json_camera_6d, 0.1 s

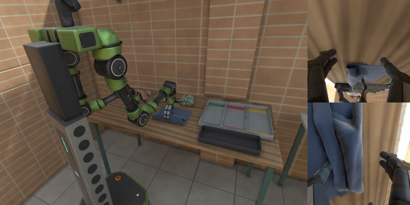R 120 101 1336, -11 99 10, -43 4 -90, 110, tips 0 -69 144, 12 58 147, -12 58 147. L -81 57 1452, 45 86 25, 43 -46 78, 105, tips 0 62 146, 12 -60 147, -12 -60 147. Base. Camera 771, -8 -88 -47
{"right": {"position": [0.120, 0.101, 1.336], "rotation": [0.898, 0.141, -0.418, -0.427, 0.044, -0.903], "gripper": 0.110, "thumb": [0.000, -0.069, 0.144], "index": [0.012, 0.058, 0.147], "middle": [-0.012, 0.058, 0.147]}, "left": {"position": [-0.081, 0.057, 1.452], "rotation": [-0.780, 0.239, 0.578, 0.434, -0.459, 0.775], "gripper": 0.105, "thumb": [0.000, 0.062, 0.146], "index": [0.012, -0.060, 0.147], "middle": [-0.012, -0.060, 0.147]}, "base": [0.000, 0.000, 0.000]}

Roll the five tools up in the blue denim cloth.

{"right": {"position": [0.116, 0.106, 1.330], "rotation": [0.898, 0.142, -0.418, -0.428, 0.056, -0.902], "gripper": 0.110, "thumb": [0.000, -0.067, 0.145], "index": [0.012, 0.060, 0.146], "middle": [-0.012, 0.061, 0.147]}, "left": {"position": [-0.081, 0.057, 1.452], "rotation": [-0.780, 0.239, 0.578, 0.433, -0.459, 0.775], "gripper": 0.105, "thumb": [0.000, 0.062, 0.146], "index": [0.012, -0.061, 0.147], "middle": [-0.012, -0.060, 0.147]}, "base": [0.000, 0.000, 0.000]}
